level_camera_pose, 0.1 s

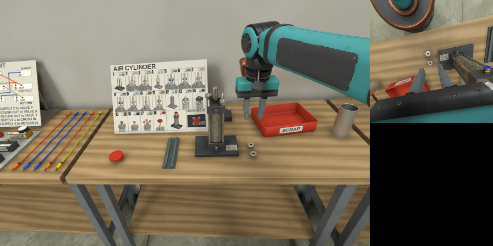R 182 364 563, -1 100 1, -100 -1 5, 32. Base. Camera 539, -5 56 83, 100 9 0
R546591391499600501400499505032 B500500500

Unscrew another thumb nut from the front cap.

R538576395499600500400499504032
